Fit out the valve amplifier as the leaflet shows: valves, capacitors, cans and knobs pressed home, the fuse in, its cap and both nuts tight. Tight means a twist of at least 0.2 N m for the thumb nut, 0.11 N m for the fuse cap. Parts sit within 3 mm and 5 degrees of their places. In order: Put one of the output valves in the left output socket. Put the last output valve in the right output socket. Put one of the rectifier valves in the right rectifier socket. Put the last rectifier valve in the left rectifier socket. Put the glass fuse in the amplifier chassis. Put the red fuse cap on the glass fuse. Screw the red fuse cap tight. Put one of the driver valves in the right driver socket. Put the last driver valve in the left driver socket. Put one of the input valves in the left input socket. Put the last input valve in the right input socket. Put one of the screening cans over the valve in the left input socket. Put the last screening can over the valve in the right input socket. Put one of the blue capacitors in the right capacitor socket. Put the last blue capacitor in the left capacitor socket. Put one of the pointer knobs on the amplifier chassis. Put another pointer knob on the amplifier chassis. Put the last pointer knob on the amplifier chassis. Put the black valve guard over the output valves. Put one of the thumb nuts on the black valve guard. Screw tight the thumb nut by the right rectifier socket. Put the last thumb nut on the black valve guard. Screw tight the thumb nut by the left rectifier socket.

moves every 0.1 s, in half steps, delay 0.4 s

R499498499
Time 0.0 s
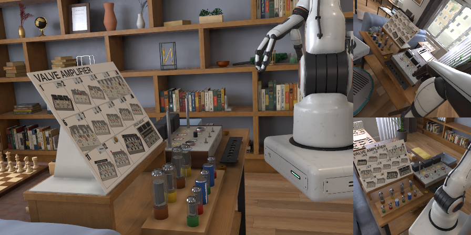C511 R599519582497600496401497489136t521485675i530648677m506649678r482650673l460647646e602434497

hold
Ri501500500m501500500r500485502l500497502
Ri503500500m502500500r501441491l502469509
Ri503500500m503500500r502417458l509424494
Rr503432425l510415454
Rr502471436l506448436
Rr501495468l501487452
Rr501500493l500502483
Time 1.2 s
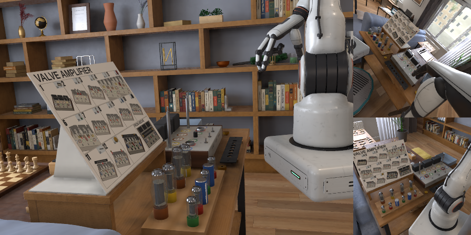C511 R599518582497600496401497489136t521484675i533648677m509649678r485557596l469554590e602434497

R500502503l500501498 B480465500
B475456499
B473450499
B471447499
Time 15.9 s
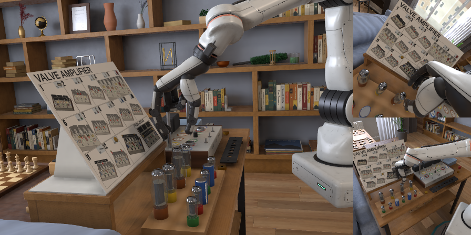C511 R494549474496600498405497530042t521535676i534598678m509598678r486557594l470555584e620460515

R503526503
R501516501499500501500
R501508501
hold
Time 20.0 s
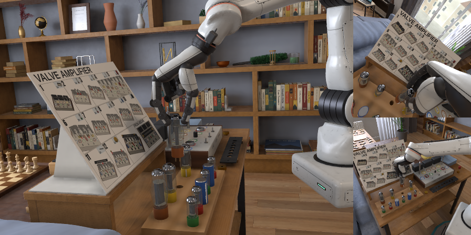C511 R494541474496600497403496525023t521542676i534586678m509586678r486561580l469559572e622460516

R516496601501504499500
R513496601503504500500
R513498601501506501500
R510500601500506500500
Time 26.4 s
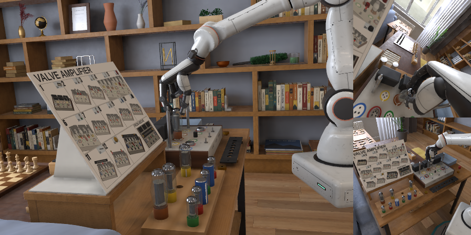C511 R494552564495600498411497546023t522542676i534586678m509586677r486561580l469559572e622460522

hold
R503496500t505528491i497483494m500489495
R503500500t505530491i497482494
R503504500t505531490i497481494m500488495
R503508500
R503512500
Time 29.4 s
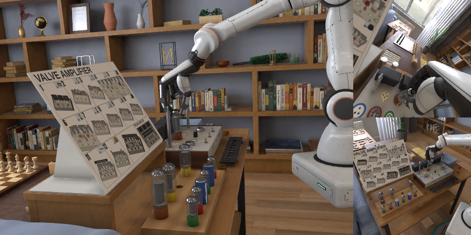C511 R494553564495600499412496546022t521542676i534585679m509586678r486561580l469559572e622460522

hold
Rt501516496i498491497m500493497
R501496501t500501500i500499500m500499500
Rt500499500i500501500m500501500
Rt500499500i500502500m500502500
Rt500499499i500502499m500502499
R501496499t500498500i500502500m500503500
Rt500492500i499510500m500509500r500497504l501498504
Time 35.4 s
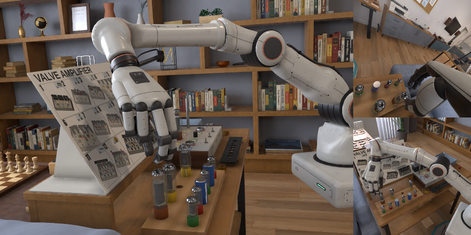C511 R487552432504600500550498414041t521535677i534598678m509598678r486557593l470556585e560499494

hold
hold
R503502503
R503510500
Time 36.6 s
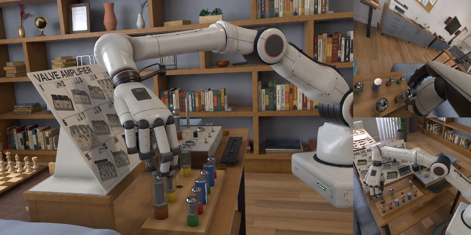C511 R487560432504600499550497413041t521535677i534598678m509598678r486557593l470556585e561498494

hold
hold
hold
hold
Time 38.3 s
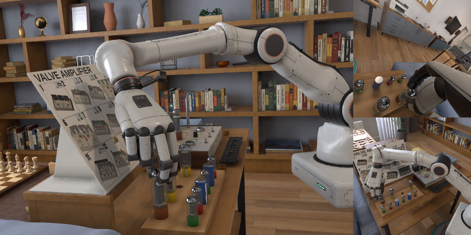C511 R487564432504600499550497413031t521540677i534592678m509593678r486557593l470556585e561497494

Rt502525493i498489496m500492496r500500496l500500496
Rt503533489i497484495m499488495l501500496
R503496503t503531490m499487495r500500496l501501496
R503494503r500500496l501501496
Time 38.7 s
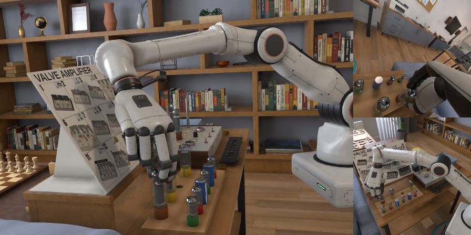C511 R487563432504600499550497413027t521540677i534588679m509588678r486557593l470556585e561497494

R501490501t504529490r500501496
R501488501m500487494r500501496l500501497
R501484501r500501496l500501497
R501476501
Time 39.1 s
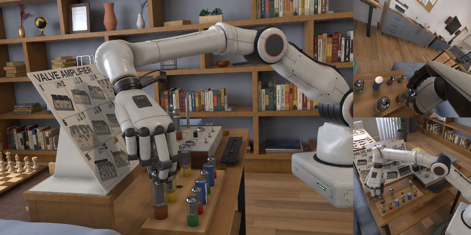C511 R487564432504600499550497413023t521544676i534588678m508588678r486557589l470556580e561497494

R501460501r500501496l500501497
R501440501
R503418503
R505408507r499502499l500501499
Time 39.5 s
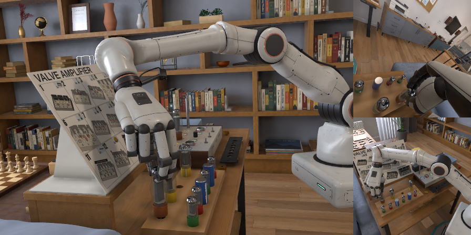C511 R487561432504600499550497413023t521544676i534588678m509588678r486558584l470558576e561497494

R505406515501506499500
R508420527500514497500
R512452538499518499500
R512476543500520500500
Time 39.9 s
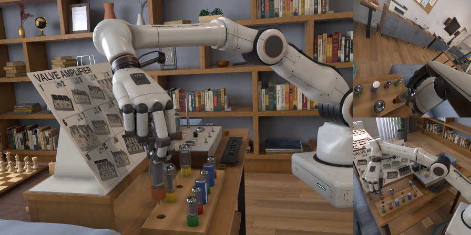C511 R487549432504600499550497413023t521544676i534588678m509588678r486559580l470559573e560499494

R512484546500524500500
R515488554500530500500
R519492563500534500500
R519494566499534501500
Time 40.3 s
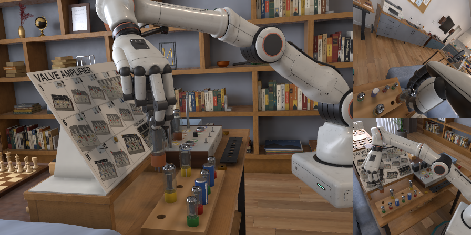C511 R488533435505600498544497410023t521544676i534588678m509588678r486560580l469560572e562495497

R517494564500534503500
R519494566501534501500
R517494564500534500500
R517496564500534500500
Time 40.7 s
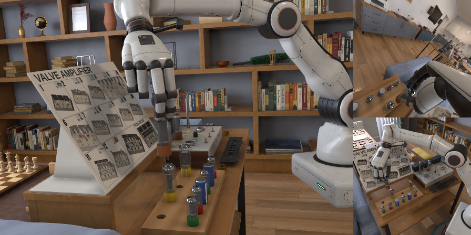C511 R491531447505600498521497402023t521544676i534588678m509588678r486560580l469560572e576479506

R519496566501534501500
R519496566501534501500
R519496566501534501500
R517498564503534500500
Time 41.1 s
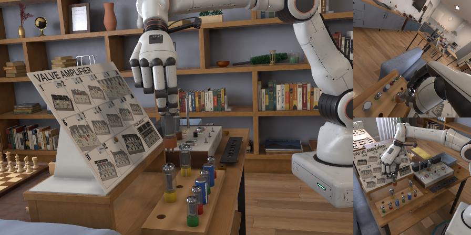C511 R494530461504600496494496400023t521544676i534588678m509588678r486560580l469560572e591468513

R519496563501534499500
R517496564500534500500
R517496564501534501500
R517498564503534500500
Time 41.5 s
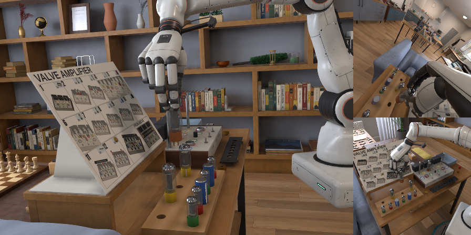C511 R497530475502600495467496406023t521544676i534588678m509588678r486560580l469560572e605463518

R517498564503534500500
R517498564503534500500
R517498564503534500500
R517498564503534500500
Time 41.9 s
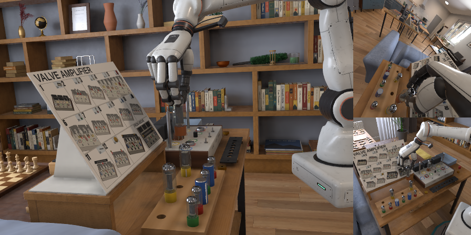C511 R500530487501600494446496416023t521544676i534588678m509588678r486560580l469560572e617460520

R516498563503534500500
R514498564503534500500
R514500564503534500500
R513502563503534500500
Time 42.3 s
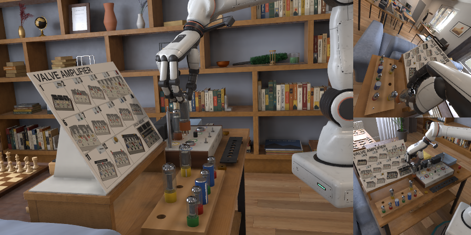C511 R503530503500600494423496436023t521544676i534588678m509588678r486560580l469560572e627460520

R513502563503536500500
R514500564503536500500
R513500563503534500500
R512502565503534500500
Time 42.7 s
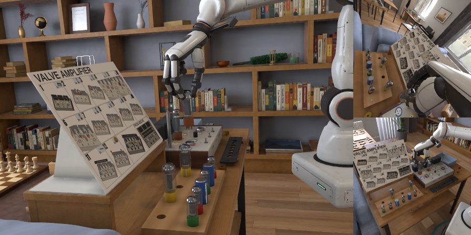C511 R505530517499600495409496459023t521544676i534588678m509588678r486560580l469560572e635460518

R512504565503534500500
R513502563503534500500
R513502563503534500500
R512504565504534498500
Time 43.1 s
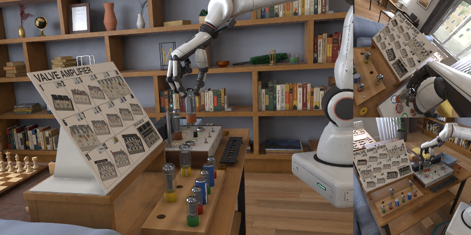C511 R507531530497600495402496482023t521544676i534588678m509588678r486560580l469560572e640460516

R512504565503534497500
R510504566501536499500
R505506569503534500500
R491510575504532498500
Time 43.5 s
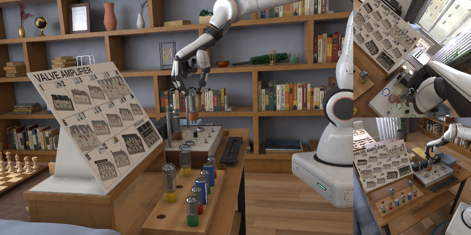C511 R510532546496600496401496512023t521544676i534588678m509588678r486560580l469560572e642461514

R473514581504528498500
R448518575503516500500
R438526560503506500500
R451544536
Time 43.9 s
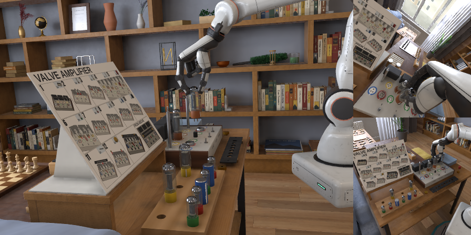C511 R511533562495600496407497538023t521544676i534588678m509588678r486560580l469560572e641460514

R471554520
R488548508
R499532501
R501516499501500501500
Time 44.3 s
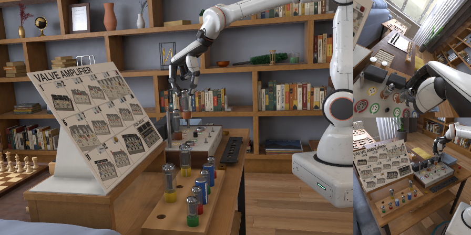C511 R502537578496600497414498550023t521544676i534588678m509588678r486560580l469560572e627460520

hold
hold
hold
hold
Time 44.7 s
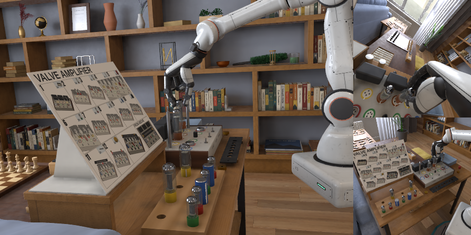C511 R498548580496600498414497550023t521544676i534588678m509588678r486560580l469560572e622460523

hold
R500500497
hold
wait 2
R501500499500504500500
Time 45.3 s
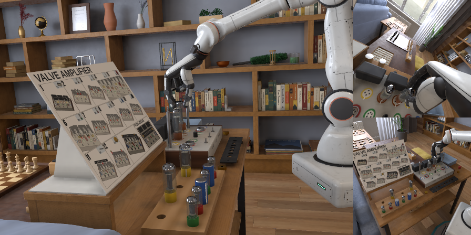C511 R498548580495600499414497550023t521544676i534588678m509588678r486560580l469560572e622460523

R501504496500506500500
R501506496500504500500
R501506499
R501506499
R501504499
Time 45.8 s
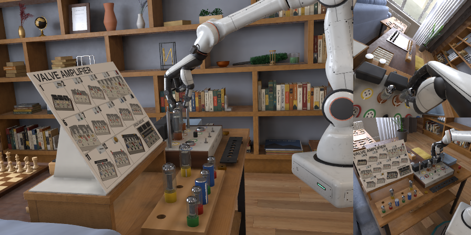C511 R498549580495600499414497551023t521544676i534588678m509588678r486560580l469560572e621460523

R501504501
R501506501
R501506499
R501506499
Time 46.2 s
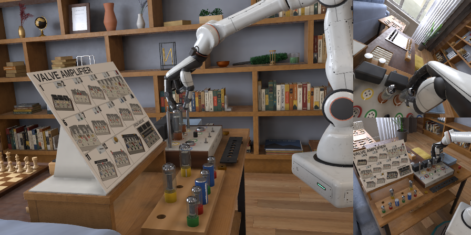C511 R498550580496600499415497553023t521544676i534588678m509588678r486560580l469560572e621460523

R503508500
R503510500t505528491i497483494m499486494r500501499
hold
hold
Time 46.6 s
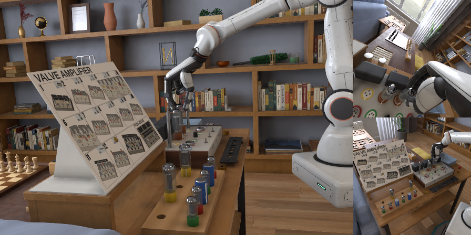C511 R498551580495600499415497553023t521544676i534588678m509588678r486560580l469560572e621460523

R503508500
R504510498
R504512498
R503516500
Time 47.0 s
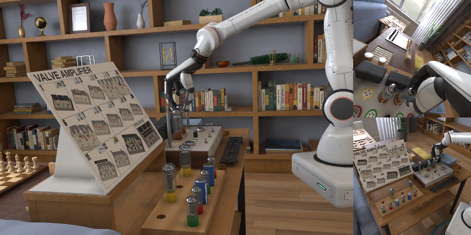C511 R498552580495600499415497553022t521544676i534588678m508588678r486561579l469560572e621460523

R503518500
R503520500
R504522498
R504524498
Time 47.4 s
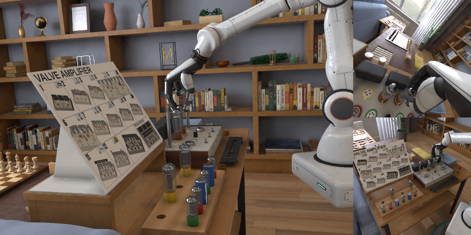C511 R498552580495600499415496553022t521544676i534588678m508588677r486561579l469560572e621460523

R501522499
R501522499
Rt503529490i498484495m500487495
hold
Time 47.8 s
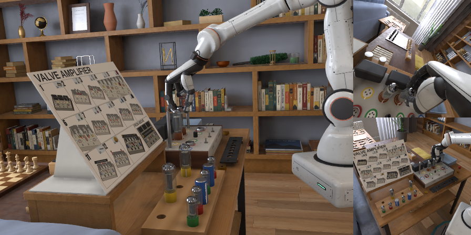C511 R498553580495600499415496553022t521544676i534587678m508588677r486561579l469560572e621460523

hold
R503514500
R503508500
R501502499
R501498499
R501494499
R501492499
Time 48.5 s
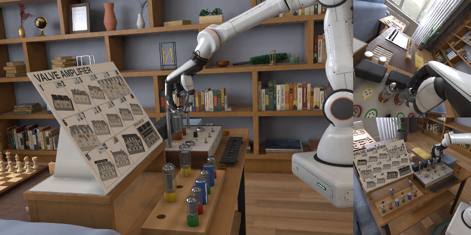C511 R498553580495600499415496553022t521544676i535587678m509588677r486561579l469560572e621460523

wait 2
R501494499t502515496i498492498m500493497
R501496499t500501500i500501500m500500501
Rt500499500m500501500
Rt500499500i500501500m500502500
Rt500499499i500502499m500502499
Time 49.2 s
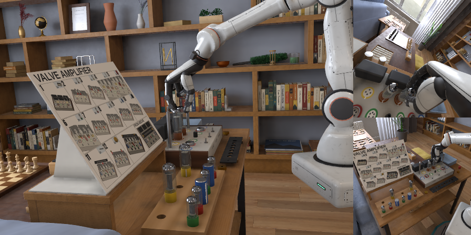C511 R498553580495600499415497553023t521544676i535587678m509588678r486561579l469560572e621460523

Rt500498500i500503500m500503500
Rt500494500i500508500m500506500r500500504l501497503
Rt501495500i499506500r500498505l500498504
Rt501498500m500503500r500497510l501497508
R501496501t501500500l500499505
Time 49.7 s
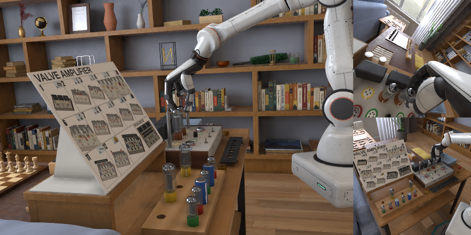C511 R498553580495600499415497553028t521541676i535590678m509591678r486561579l469560572e621460523

R503480500r500500505
R501456499t500498500i500501500m500502500r500500503l500500502
R501432493500502500500r500500503l501500502
R503420481500504500500i500502500l501500502
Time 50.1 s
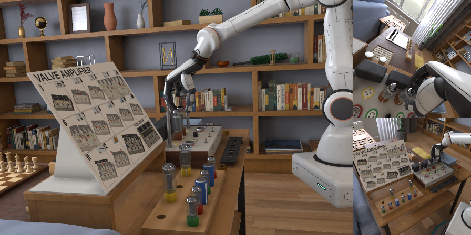C511 R498553580495600499415497553039t521536676i534597678m509596678r486558586l469557577e621460523

R508438453500508500500i500501500r500499502l501500502
R512470424500514500500l500500502
R511490407501516499500l500499502
R512498403500516497500t500499500
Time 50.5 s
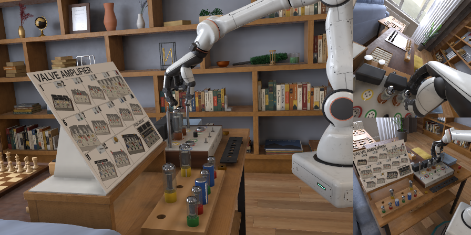C511 R498544579495600499416497553041t521535676i534597678m509598678r486558592l469556582e623460522

R512500403499516499500
R512502403499516499500
R510502403499518499500
R507506403497518497500
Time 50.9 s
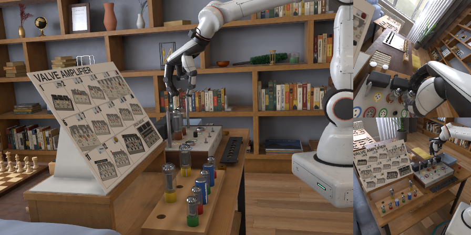C511 R500535565494600500421496561042t521535676i534598678m509598678r486557594l470556584e631460519

R504508404497518497500
R500512402497518497500i500501500m500501500
R495520404497518497500
R491522406497518497500
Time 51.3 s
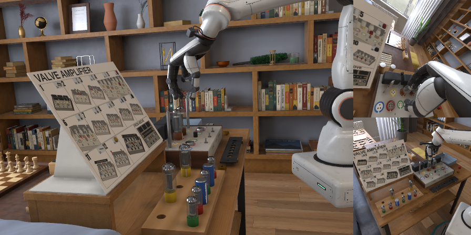C511 R502535547494600501429495570043t521534676i534598678m509598678r486557594l470555585e636460519

R488524406500516497500
R487528407499518499500
R487536413497518497500
R488544424497514497500
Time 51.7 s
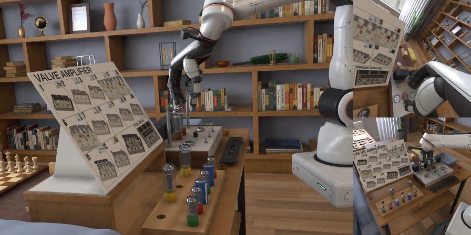C511 R503537526494600501440495580043t521534676i534599678m509599678r486557594l470555585e630459519

R492556449499510499500
R497564476
R500556494
R500538500
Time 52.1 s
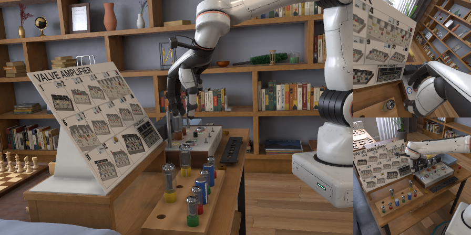C511 R500543504495600502453496588044t521534676i534599678m509599678r486557594l470555585e617460514

R501518501497500500500
hold
hold
hold
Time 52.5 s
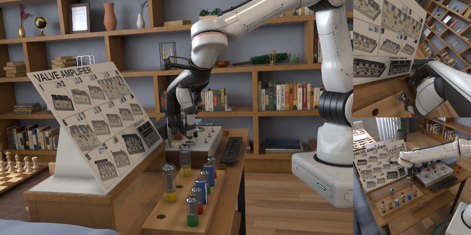C511 R498555496496600503458496590044t521534676i534599678m509599678r486557594l470555585e609462510

R501500501
hold
hold
R502500504
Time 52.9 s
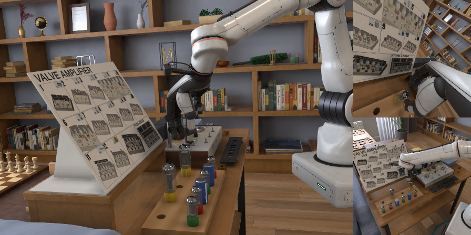C511 R498558496496600501458497590044t521534676i534599678m509599678r486557594l470555585e609462510

hold
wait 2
R501502501500494500500
R501508501500488500500
R503518503500486500500
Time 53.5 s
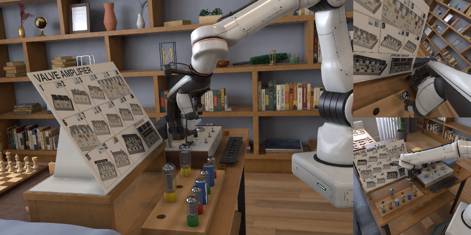C511 R498559497496600501457497590044t521534676i534599678m509599678r486557594l470555585e609462510

R503524503500488500500
R501526501499494501500
R503526503499498501500
R503520503
R501512501
